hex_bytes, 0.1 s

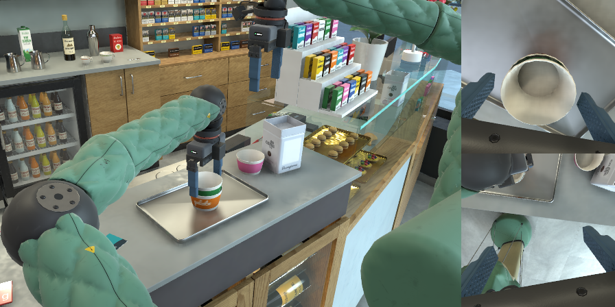R 88 262 904, 0 100 0, 46 0 89, 110. L -41 535 909, 0 100 0, 46 0 89, 106. Camera 609, 2 45 89, 100 -4 0

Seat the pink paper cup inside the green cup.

8338D68388047E47AD09580C7DE73D800800800082
